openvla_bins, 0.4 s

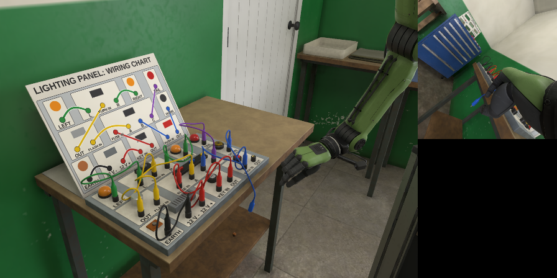R 213 119 882, -62 72 32, -65 -23 -73, 12, tips 15 28 125, 15 65 126, 7 44 74, -10 40 66. Camera 1332, 1 -88 -47

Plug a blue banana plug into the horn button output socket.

116 145 121 182 111 134 30 128 128 128 128 128 128 128 128 128 128 128 128
